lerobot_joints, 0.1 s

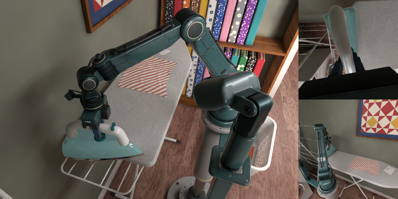R joints -40 33 82 0 65 29, 398 332 1025, 0 0 -100, 19 -98 0, 29. Camera 81 728 1599, 25 -70 -67, -94 -33 0
{"j1.pos": -39.8, "j2.pos": 33.0, "j3.pos": 82.4, "j4.pos": -0.2, "j5.pos": 64.8, "j6.pos": 28.8, "grip.pos": 27}

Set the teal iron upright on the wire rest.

{"j1.pos": -42.6, "j2.pos": 37.8, "j3.pos": 73.7, "j4.pos": 0.3, "j5.pos": 68.2, "j6.pos": 39.7, "grip.pos": 0}
